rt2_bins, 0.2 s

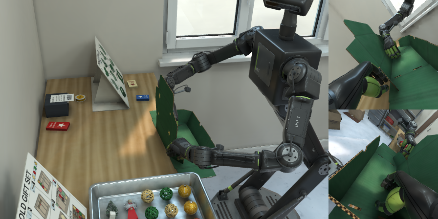R 472 -73 817, 0 0 -100, 1 100 0, 41, tips 17 18 124, 21 73 125, 5 74 125, -13 76 122, -28 78 110. L 499 167 852, 16 -44 -89, -29 84 -46, 5, tips 15 -37 125, 21 -56 125, 4 -56 125, -12 -57 122, -27 -59 109. Base. Camera 806 1357 1791, -17 -85 -51, -98 19 2

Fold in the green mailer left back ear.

0 128 128 128 128 128 128 149 128 128 128 128 128 128 128 128 128 128 128 128 128 128 128 120 118 131 128 128 145 243 128 128 128 128 128 128 128 128 128 128 128 128 128 128 128 128 128 128
